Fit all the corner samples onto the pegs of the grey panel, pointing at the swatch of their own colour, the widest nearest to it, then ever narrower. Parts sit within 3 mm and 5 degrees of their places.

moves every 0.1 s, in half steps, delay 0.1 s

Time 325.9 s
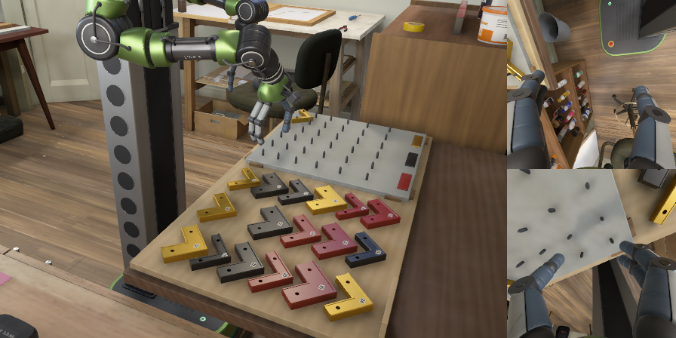C528 R516612503500600500427501431080t500451645i512548647m488548647e418555508 L499611594520596481424527559126t500575645i512426647m488426647e434531642

R446502373
R446504373
R451510381498498501500
R456516395
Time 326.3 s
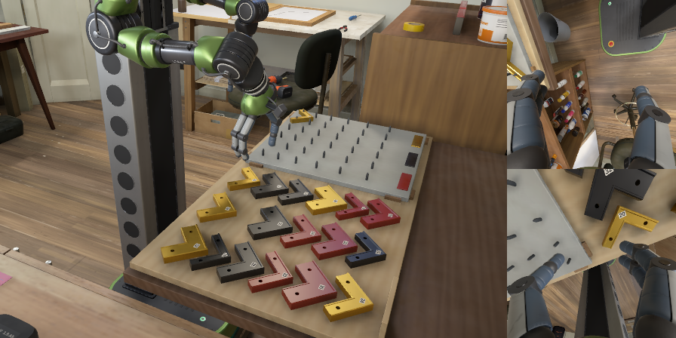C528 R507612482501600501428501430080t500451645i512548647m488548647e422555517 L499611594520596481424527559126t500575645i512426647m488426647e434531642

R468524425
R481530453
R493524478
hold
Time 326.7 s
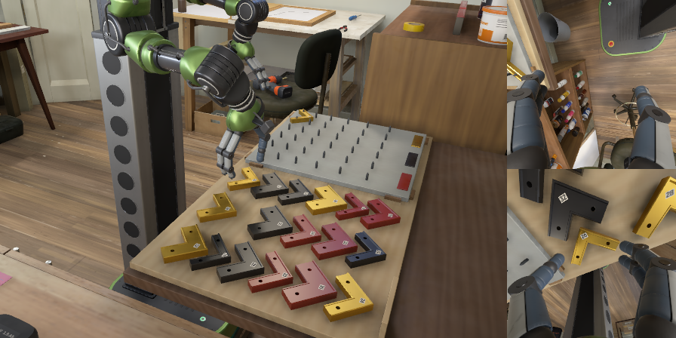C528 R500615467501600501429501430080t500451645i512548647m488548647e429556518 L499611594520596481424527559126t500575645i512426647m488426647e434531642

R499504498498498501500
hold
hold
hold
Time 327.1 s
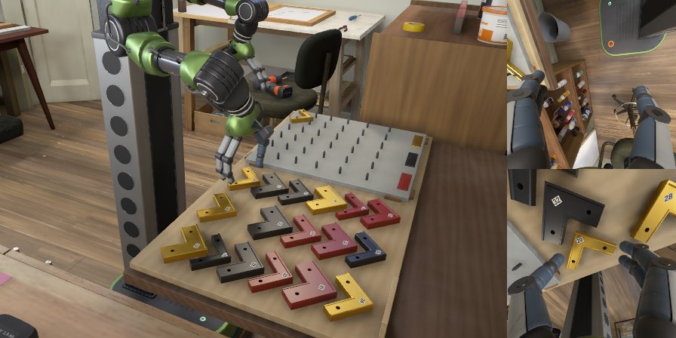C528 R500617466500600500430500429080t500451645i512548647m488548647e430556518 L499611594520596481424527559126t500575645i512426647m488426647e434531642

R500506500t500497500i500502500m500502500
R500514500
R500524500t500498500i500502500m500502500
R500528500
R500526500
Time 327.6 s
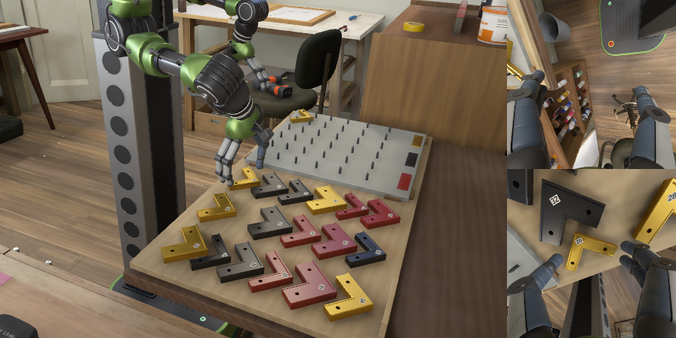C528 R500619466500600500430500429084t500448645i512550647m488550647e430556518 L499611594520596481424527559126t500575645i512426647m488426647e434531642

R498520501
R500512500
hold
hold
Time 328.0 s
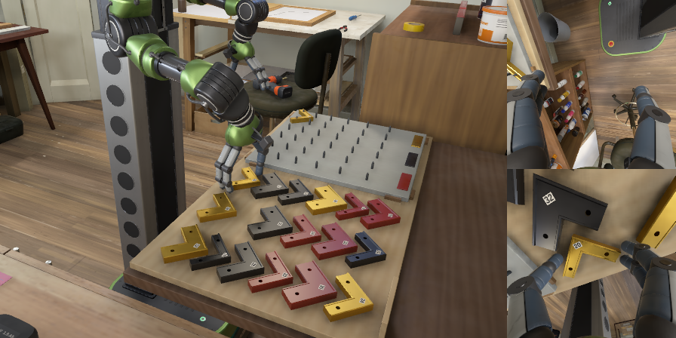C528 R500623467500600500430500429085t500448645i512550647m488550647e430556518 L499611594520596481424527559126t500575645i512426647m488426647e434531642

hold
R500502500t500505500i500496500m500496500
Rt500511500i500489500m500489500
Rt500504500i500497500m500498500
Rt500507500i500495500m500494500
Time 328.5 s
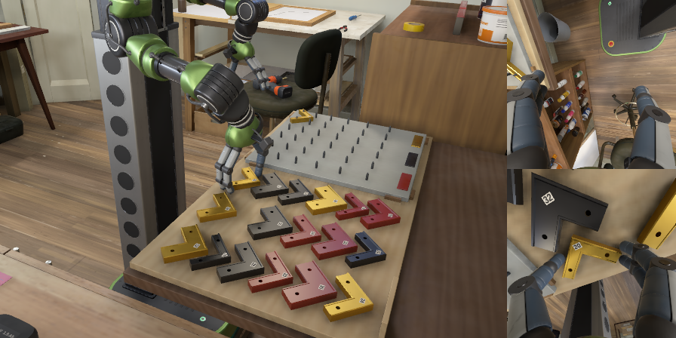C528 R500623466500600500430500429077t500453645i512546647m488548647e430556517 L499611594520596481424527559126t500575645i512426647m488426647e434531642

Rt500507500i500496500m500494500
Ri500495500m500493500
Rt500506500i500494500m500491500
Rm500490500
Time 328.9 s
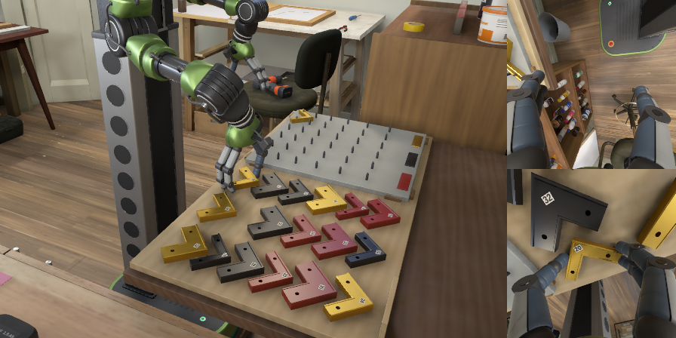C528 R500623466500600500430500429068t500458645i512542647m488545647e430556517 L499611594520596481424527559126t500575645i512426647m488426647e434531642

Rt500506499m500490499
R501498502
R501484502
R502464503
R511444521500502500500
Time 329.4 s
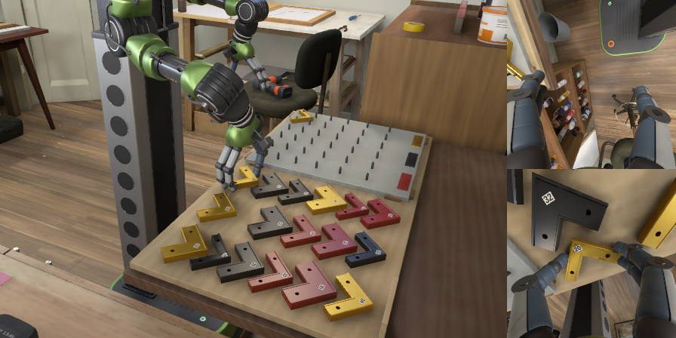C528 R500623467500600500430500429067t500458645i512540647m488544647e430556518 L499611594520596481424527559126t500575645i512426647m488426647e434531642

R524434544
R542446575
R557466599500502500500
R565486615
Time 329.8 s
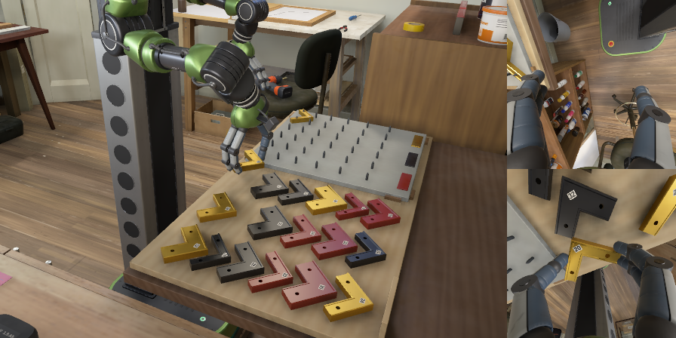C528 R504613473500600499429499430067t500458645i512539647m488544646e427556518 L499611594520596481424527559126t500575645i512426647m488426647e434531642

R568496623502502499500
R568500623502502499500
R568500623
R571500623502502499500
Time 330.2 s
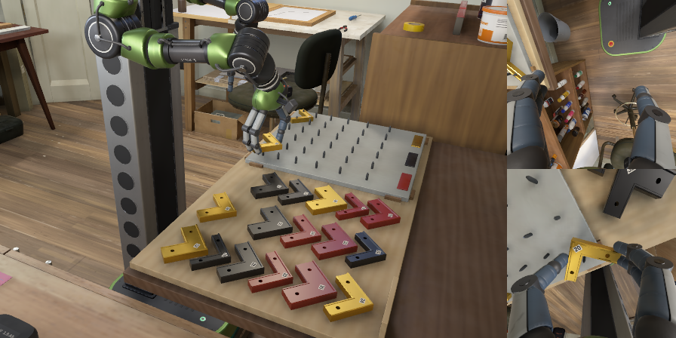C528 R515611492499600499428499430067t500458645i512539647m488544646e422556511 L499611594520596481424527559126t500575645i512426647m488426647e434531642

R571500623
R572500625503504498500
R571502623
R571500623
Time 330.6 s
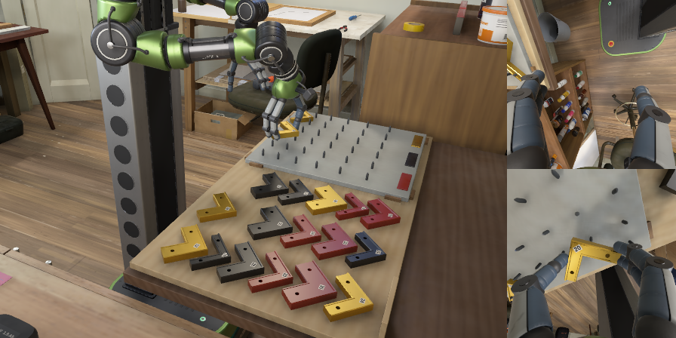C528 R527611513499600499427498431067t500458645i512539647m488544646e428557503 L499611594520596481424527559126t500575645i512426647m488426647e434531642

R571500623502502499500
R571500623
R569500620502502499500
R563504612502502499500
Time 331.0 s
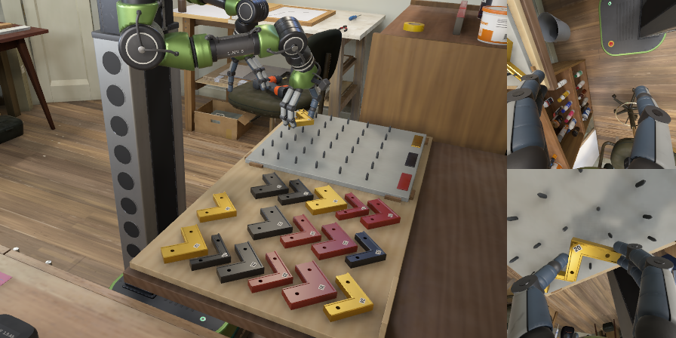C528 R539611534499600499426499432067t500458645i512539647m488544646e442558503 L499611594520596481424527559126t500575645i512426647m488426647e434531642

R555506598
R541510574502502499500
R527510549
R512508526
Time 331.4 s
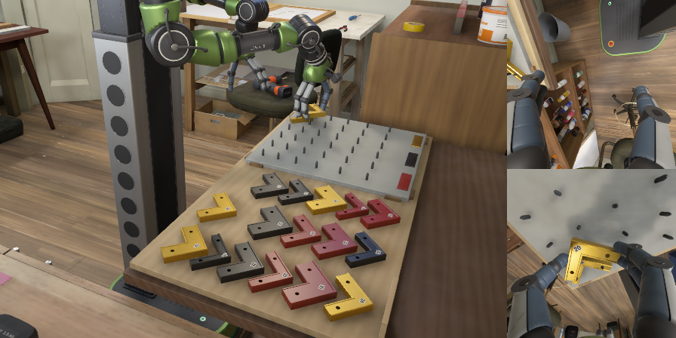C528 R549613551499600499426499433067t500458645i512539647m488544646e456557508 L500611594520596481424527559126t500575645i512426647m488426647e434531642

R504504509
hold
hold
hold
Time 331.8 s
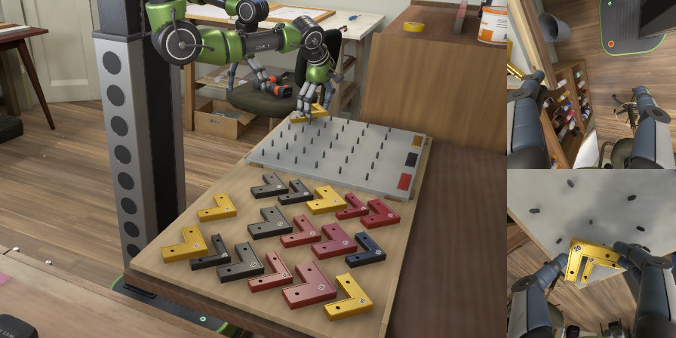C528 R551614555500600500426500433067t500458645i512539647m488544646e458557509 L500611594520596481424527559126t500575645i512426647m488426647e434531642

hold
R500502500
R500504500500502500500
R500510500
R499516498
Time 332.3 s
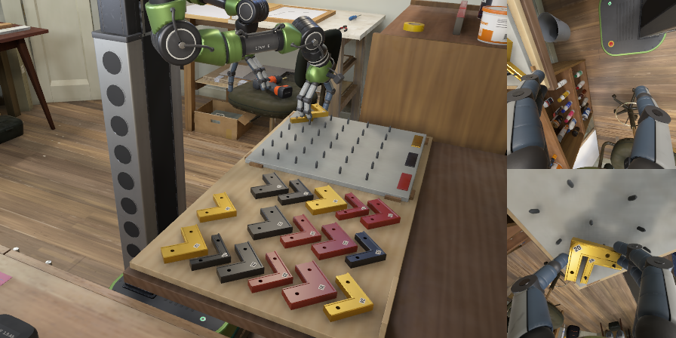C528 R551614555500600500425500433067t500458645i512539647m488544646e458557509 L500611594520596481424527559126t500575645i512426647m488426647e434531642

R499524498
R499526498
R502526499
R499522498
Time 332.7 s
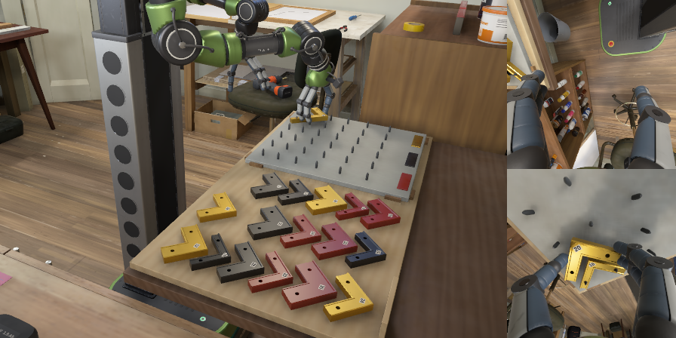C528 R551618555500600500425500434067t500458645i512539647m488544646e458557509 L500611594520596481424527559126t500575645i512426647m488426647e434531642

R499514498
hold
hold
hold
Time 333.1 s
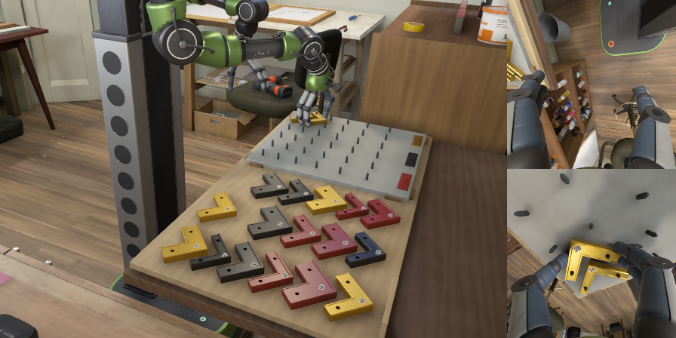C528 R551620554500600500425500434067t500458645i512539647m488544646e459557509 L499611594520596481424527559126t500575645i512426647m488426647e434531642

Rt500505500i500498500m500494500
R499500498t500502500i500499500m500498500
R499496498t500499500i500501500m500501500
R499490498t500498500i500502500m500502500
R499480498t500497500i500504500m500503500
R497472492t500496500i500505500m500504500
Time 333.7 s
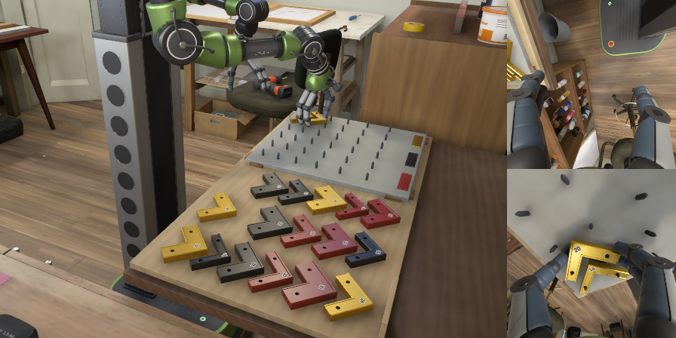C528 R551619554500600500425500434070t500456645i512541646m488546646e458557509 L500611594520596481424527559126t500575645i512426647m488426647e434531642

R497466466t500493500i500509500m500506500
R497464433m500503500
R497472400m500501500
R495482379
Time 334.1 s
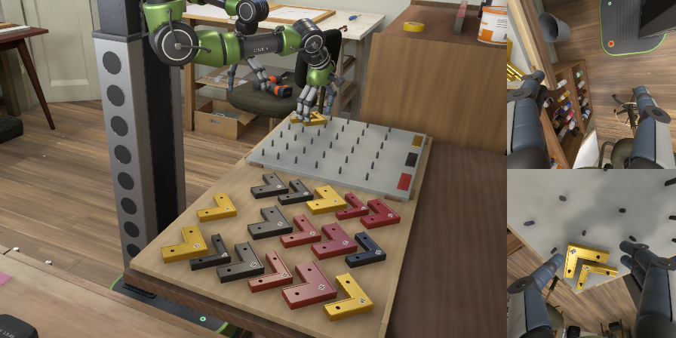C528 R551614548500600500425500434083t500450645i512549647m488551647e457557508 L500611594520596481424527559126t500575645i512426647m488426647e434531642

R492492367
R491496362500502500500
R490498363
R491500362
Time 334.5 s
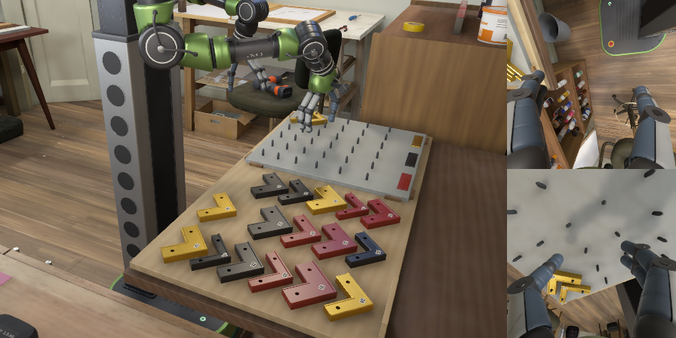C528 R550612526500600501425500434084t500449645i512550647m488551647e451558504 L499611594520596481424527559126t500575645i512426647m488426647e434531642

R492502364497502499500
R496504362
R497502364
R498500365
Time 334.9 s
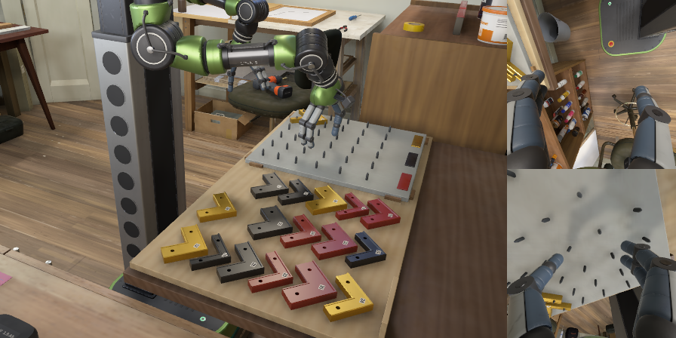C528 R548613502500600500424500435084t500449645i512550647m488551647e449558502 L499611594520596481424527559126t500575645i512426647m488426647e434531642

R496500369
R496500369
R496500369498502501500
R495500367
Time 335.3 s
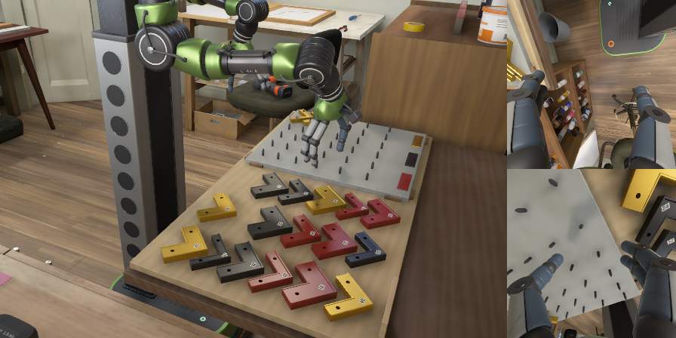C528 R548613480500600500424500435084t500449645i512550647m488551647e453558500 L499611594520596481424527559126t500575645i512426647m488426647e434531642

R494498366
R492498364
R491498362
R491498362
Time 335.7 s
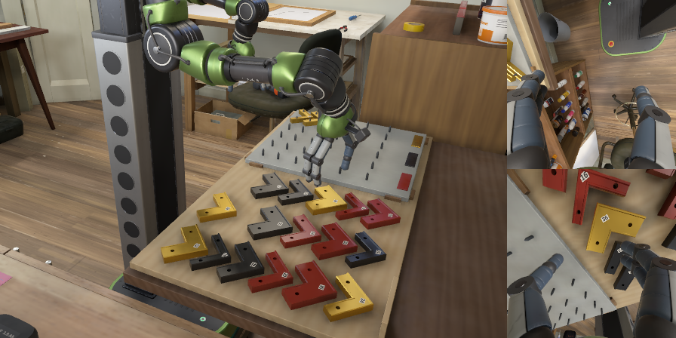C528 R547613457500600500423500436084t500449645i512550647m488551647e460556493 L500611594520596481424527559126t500575645i512426647m488426647e434531642

R492498364500502500500
R494498366
R495496367
R496496366
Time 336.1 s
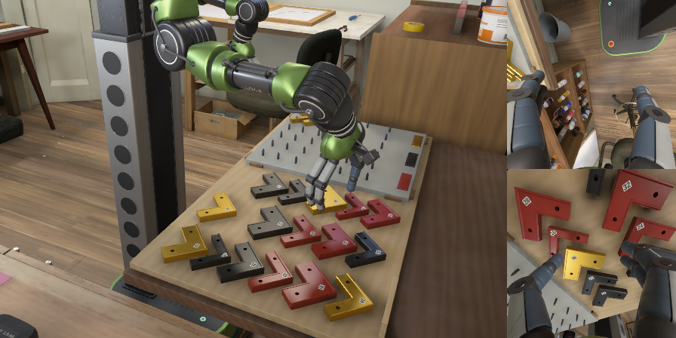C528 R546613434500600501423501436084t500449645i512550647m488551647e467553482 L500611594520596481424527559126t500575645i512426647m488426647e434531642

R496496366
R496496366497502499500
R494498377
R493498395
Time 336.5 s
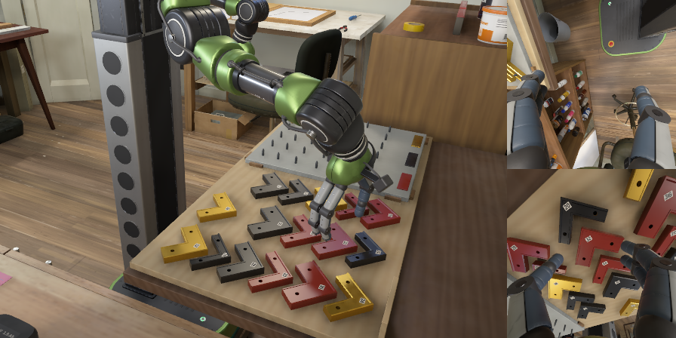C528 R545613411500600501423501437084t500449645i512550647m488551647e475545466 L500611594520596481424527559126t500575645i512426647m488426647e434531642

R494498421
R494498444
R496498469
hold
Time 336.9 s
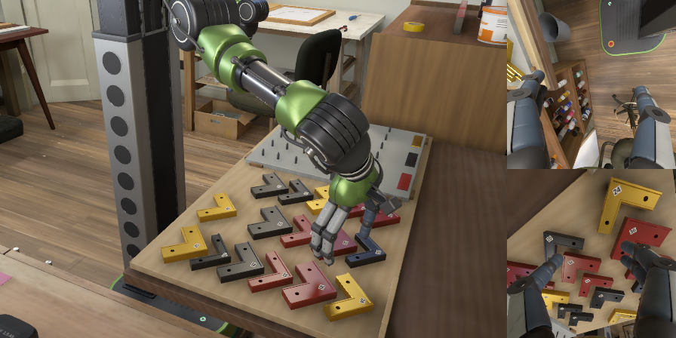C528 R544613397500600500422500437084t500449645i512550647m488551647e480535453 L500611593520596481424527559126t500575645i512426647m488426647e434531642

hold
hold
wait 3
R498496504
hold
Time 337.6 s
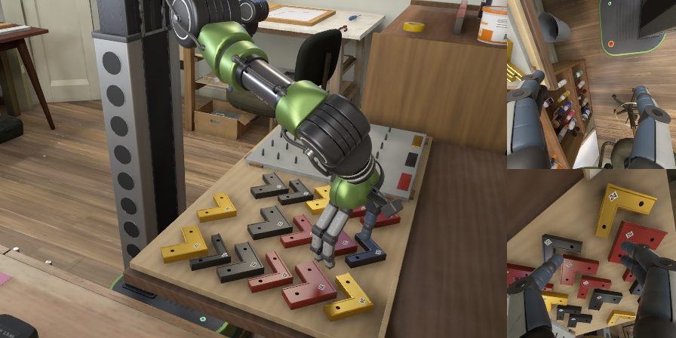C528 R545613396500600500422500437084t500449645i512550647m488551647e481534452 L499611593520596481424527559126t500575645i512426647m488426647e434531642

hold
hold
hold
L498502501
Re500508500 L498508501e500508500
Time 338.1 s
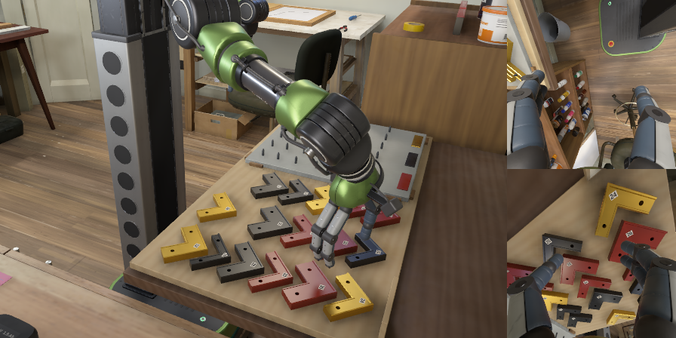C528 R544613396500600500422500437084t500449645i512550647m488551647e481534452 L500611593520596481424527559126t500575645i512426647m488426647e434531642

Re499516503 L499514503e499514498
Re498528504 L499520503e499522498
Re496534505 L499526503e499528498
R499496503e497540507 L498532501e500534500
